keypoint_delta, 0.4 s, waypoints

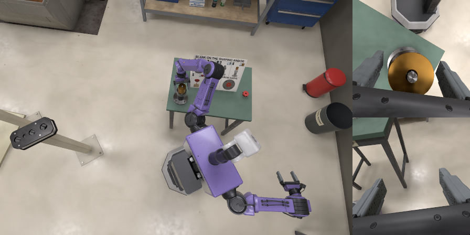R 837 1334 7, 0 46 89, 100 0 0, 94. L 89 1259 627, 9 88 -46, -98 -1 -21, 94. Base. Camera 1448, 3 95 30, 100 -3 0

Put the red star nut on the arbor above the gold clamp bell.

R501499501499501499499501500 L500480505 B500500500
